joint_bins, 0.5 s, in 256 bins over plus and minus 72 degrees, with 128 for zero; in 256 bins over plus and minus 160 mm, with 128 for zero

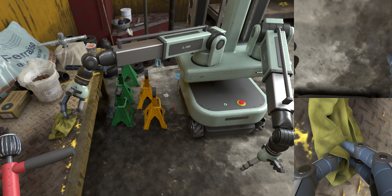R joints 68 94 199 16 -55 27, 384 -867 477, 44 -50 -75, -28 -87 42, 0, tips 0 -5 147, 12 6 147, -12 7 148. L joints -20 72 157 0 -72 110, 566 -18 196, 0 0 -100, 0 -100 0, 126, tips 0 75 145, 12 -74 147, -12 -74 147. Torso joints 106. Camera 916 -546 1024, -73 3 -68, 8 100 -4

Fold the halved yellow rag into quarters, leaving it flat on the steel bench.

128 128 127 128 129 131 0 128 128 128 128 128 128 128 128 128 128 128 128 128 128 128 255 128 128 128 128 128 128 128 128 128 128
